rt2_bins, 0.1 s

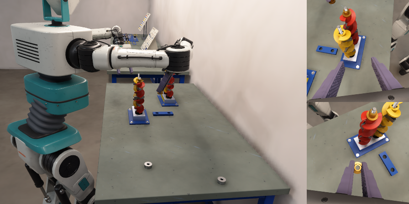R 455 -264 213, -8 42 -91, 98 18 0, 17. L 509 40 234, -25 -53 -81, -91 42 0, 67. Base. Camera -541 -990 629, 74 57 -37, 62 -78 5

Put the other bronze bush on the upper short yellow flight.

0 132 143 137 128 128 128 239 128 128 128 128 128 128 122 128 128 128
